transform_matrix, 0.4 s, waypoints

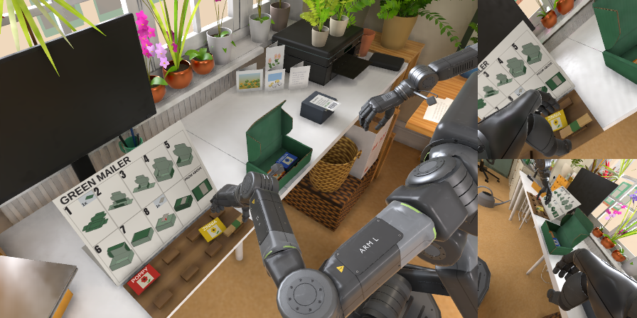R 295 -244 877, 11 13 -99, 64 75 17, 31, tips 15 24 124, 21 70 126, 4 70 125, -13 71 122, -28 72 109. L 452 337 836, -1 -1 -100, -100 1 1, 64, tips 15 -7 125, 21 -86 125, 4 -86 125, -12 -87 122, -28 -89 109. Base. Camera 52 760 1609, 48 -54 -69, -76 -65 -2
right matrix: -0.764 0.635 0.110 0.295 0.645 0.753 0.130 -0.244 0.000 0.170 -0.985 0.877; gripper: 0.031; thumb: 0.015 0.024 0.124; index: 0.021 0.070 0.126; middle: 0.004 0.070 0.125; ring: -0.013 0.071 0.122; little: -0.028 0.072 0.109
left matrix: -0.005 -1.000 -0.007 0.452 -1.000 0.005 -0.006 0.337 0.006 0.006 -1.000 0.836; gripper: 0.064; thumb: 0.015 -0.007 0.125; index: 0.021 -0.086 0.125; middle: 0.004 -0.086 0.125; ring: -0.012 -0.087 0.122; little: -0.028 -0.089 0.109
base: 0.000 0.000 0.000

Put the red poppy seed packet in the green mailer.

right matrix: -0.764 0.635 0.110 0.295 0.645 0.753 0.129 -0.243 -0.001 0.170 -0.985 0.877; thumb: 0.015 0.025 0.124; little: -0.028 0.073 0.109
left matrix: -0.003 -1.000 -0.005 0.488 -1.000 0.003 -0.006 0.501 0.006 0.005 -1.000 0.826; thumb: 0.015 -0.008 0.125
